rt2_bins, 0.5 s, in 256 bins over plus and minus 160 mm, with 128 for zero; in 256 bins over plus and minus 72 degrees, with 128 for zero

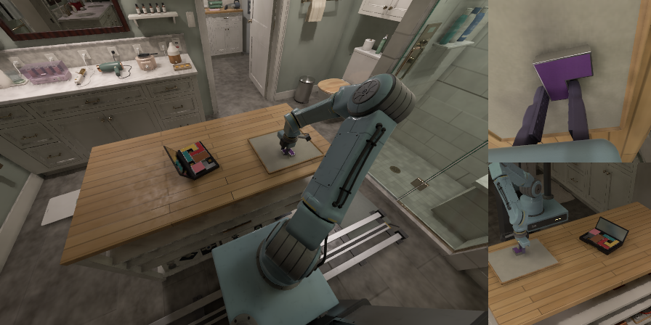R 462 -261 30, 0 0 -100, -100 0 0, 25. Camera 11 155 633, 60 -24 -77, -38 -93 0

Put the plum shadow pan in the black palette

0 128 128 146 128 128 128 254
